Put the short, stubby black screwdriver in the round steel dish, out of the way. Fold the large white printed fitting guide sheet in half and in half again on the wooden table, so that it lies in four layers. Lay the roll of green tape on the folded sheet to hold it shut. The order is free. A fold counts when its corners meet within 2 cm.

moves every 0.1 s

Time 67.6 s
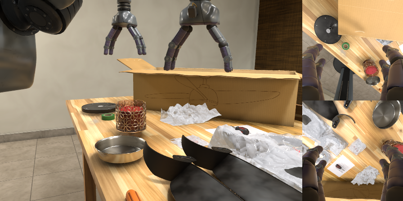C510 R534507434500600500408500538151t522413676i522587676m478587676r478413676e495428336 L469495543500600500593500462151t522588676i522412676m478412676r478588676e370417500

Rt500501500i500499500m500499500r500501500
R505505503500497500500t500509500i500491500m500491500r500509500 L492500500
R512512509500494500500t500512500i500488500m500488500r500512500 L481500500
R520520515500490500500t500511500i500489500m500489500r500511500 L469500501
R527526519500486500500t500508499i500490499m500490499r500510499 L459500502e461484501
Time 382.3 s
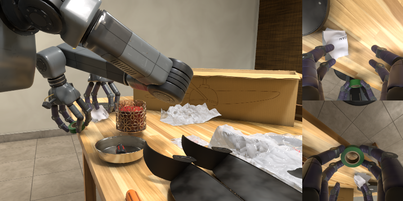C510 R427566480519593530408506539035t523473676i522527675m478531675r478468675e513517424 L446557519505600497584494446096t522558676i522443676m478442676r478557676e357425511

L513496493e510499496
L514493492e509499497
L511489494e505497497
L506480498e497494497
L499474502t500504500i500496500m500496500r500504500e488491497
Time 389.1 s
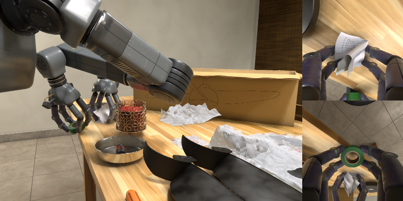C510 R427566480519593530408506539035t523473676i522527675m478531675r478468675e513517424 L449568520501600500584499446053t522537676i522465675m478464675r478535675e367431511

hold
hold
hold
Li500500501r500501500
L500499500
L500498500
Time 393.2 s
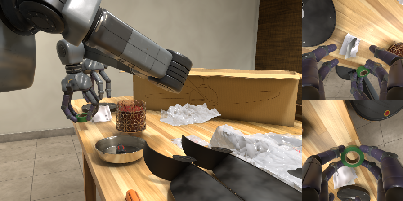C510 R431559494510599509401511497035t523473676i522527675m478531675r478468675e514510432 L438546528521596484570474433083t522551676i522450676m478451676r478549676e331431517

R510500514496490502500 L491501508497506494500t500495500i500505500m500505500r500495500
R511501514497490502500 L491501508497506495500t500495500i500505500m500505500r500495500e483512503
R512501514497489502500 L491500507497506495500t500495500i500505500m500505500r500495500e485512503
R513502513498489503500 L493500507497505495500t500495500i500505500m500505500r500495500e485512503
R512502513498490503500 L494500505498503496500t500495500i500505500m500505500r500495500
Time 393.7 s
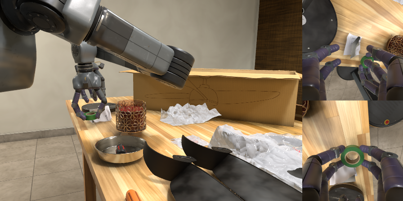C510 R437560501505600504403506476035t523473676i522527675m478531675r478468675e515508431 L434546532529593476558463428068t522544676i522457676m478458676r478542676e321438519

R512502513497490502500 Lt500495500i500505500m500505500r500495500
R512503513498490502500 Lt500495500i500505500m500505500r500495500
R511504511498491502500 Lt500495500i500505500m500505500r500495500
R508505508499494502500 Lt500495500i500506500m500505500r500495500
R503506505500497501500 L500500500t500495500i500506500m500505500r500495500
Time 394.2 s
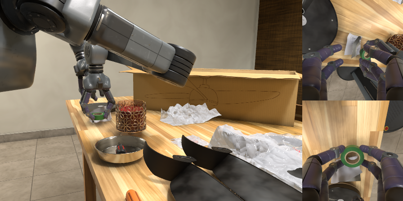C510 R443562508500600500408500460035t523473676i522527675m478531675r478468675e516506431 L433546532530592476557462427053t522536676i522464676m478465676r478535676e320439519

R501508502 Lt500495500i500506500m500505500r500495500
R500509500 Lt500495500i500506500m500505500r500495500
R500509499 L500500500t500495500i500506500m500505500r500495500
R500508500500500500500 Lt500495500i500506500m500505500r500495500
R500506500 Lt500495500i500506500m500505500r500495500
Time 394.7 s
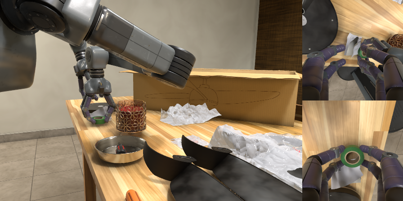C510 R443567508500600500409500459035t523473675i522527675m478531675r478468675e516508431 L433546532530592476557462427037t522528676i522473676m478472676r478527676e320439519

R500504500 Lt500495500i500506500m500505500r500495500
Lt500495500i500506500m500505500r500495500
Lt500495500i500506500m500505500r500495500
Lt500495500i500506500m500505500r500495500
Lt500495500i500506500m500505500r500495500
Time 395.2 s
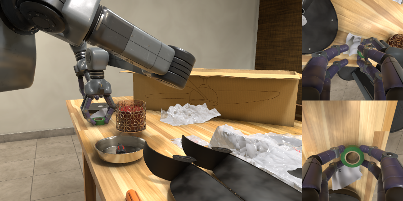C510 R443568508500600500409500459035t523473675i522527675m478531675r478468675e516508430 L433546532530592476557462427020t522520676i522481676m478480676r478520676e320439519

Lt500495500i500506500m500505500r500495500
Lt500495500i500506500m500505500r500495500
Lt500495500i500506500m500505500r500495500
Lt500495500i500506500m500505500r500495500
Lt500495500i500506499m500505500r500495500
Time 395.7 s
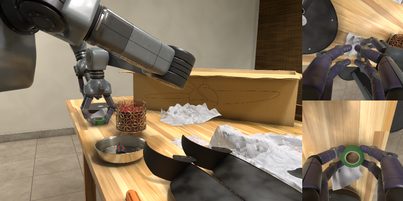C510 R443568508500600500409500459035t523473675i522527675m478531675r478468675e516508430 L433546532530592476557462427004t522512676i522490677m478487676r478513676e320439519

Lt500495500m500505500r500495500
R500501500 Lt500495500m500505500r500495500
R500502500 Lt500499499i500502499m500502499r500498499
R499503500 Lt500496498i500507498m500505498r500495498
R499503500 Lm500506498r500495498
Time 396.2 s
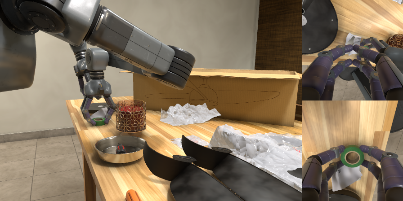C510 R443568508500600500409500459035t523473676i522527675m478531675r478468675e515508430 L433546532530592476557462427000t522509676i522493676m478491676r478508676e320439519

R500502500 Lm500505498
R502501498 L501500498499500500500
R503502495 L502501496499499500500
R504501492 L503502494499498499500
R505501490 L503502492499498499500
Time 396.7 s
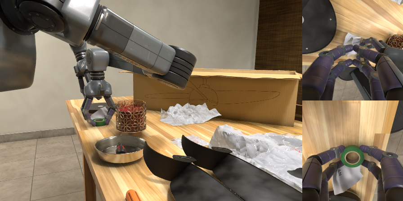C510 R444568506500600500409500459035t523473675i522527675m478531675r478468675e516508429 L434547531531592475558461429000t522509676i522494676m478492676r478508676e320439519

R505501489 L503503490498497499500
R505501488 L504503490498497498500
R505501488 L504503491498497498500i500505497
R506501488 L504502491498497498500t500497498
R505501489 L504502491499497499500r500496498
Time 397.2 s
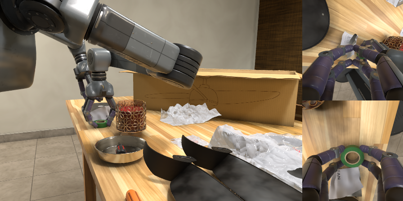C510 R447568500500600500409500459035t523473675i522527675m478531675r478468675e520507423 L436548526535590474560456433000t522509676i522493676m478492676r478508676e319440520

R504501492 L503502493499497499500t500497499i500505498
R502501496 Lt500497499i500504498
Lm500504498
hold
hold
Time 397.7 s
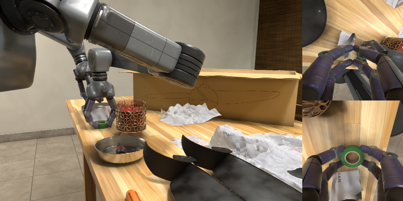C510 R448568498500600500409500459035t523473675i522527675m478531675r478468675e521506421 L437549524537589474562455435000t522509676i522493676m478492676r478508675e319440519

R498492502500501500500 L496500510498499498500
R495483506500502500500 L491500521496499496500r500497499
R491481513500502500500 L489500523496498496500t500498499m500503499
R489487517500502500500 L491500519497498496500e489510500
R492495518 L496500511498499498500
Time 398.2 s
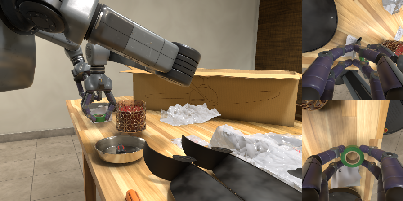C510 R445562503500600500408500462035t523473676i522527675m478531675r478468675e518506427 L433548533543585470561448439000t522509676i522493676m478492676r478508676e313446520

R494501515 L499500503
R496506509
R498508503 Li500504499
R500508500
R501508499
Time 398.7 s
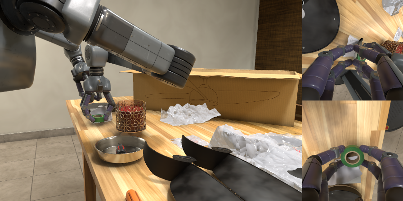C510 R443565508500600500408500462035t523473676i522527675m478531675r478468675e516508431 L433548533543585470561448440000t522509676i522493676m478492676r478508676e313446520

R501509499
R500509500 Li500503498
R499506500
R499503500
R500503500
